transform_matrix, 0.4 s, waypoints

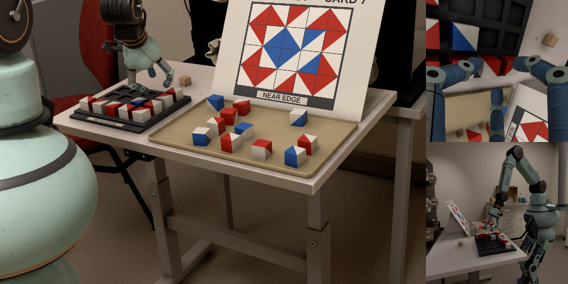R 496 134 807, 45 15 -88, 86 -33 39, 45, tips 0 -30 147, 27 15 147, -27 15 147. Base. Camera -538 -780 1312, 72 52 -45, 55 -83 -9
matrix: 0.229 0.862 0.453 0.496 0.932 -0.329 0.153 0.134 0.281 0.387 -0.878 0.807; gripper: 0.045; thumb: 0.000 -0.030 0.147; index: 0.027 0.015 0.147; middle: -0.027 0.015 0.147
base: 0.000 0.000 0.000

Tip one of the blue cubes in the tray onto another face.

matrix: 0.515 0.461 0.722 0.540 0.628 -0.777 0.049 0.032 0.584 0.428 -0.690 0.798; middle: -0.026 0.015 0.147
base: -0.001 0.000 0.000
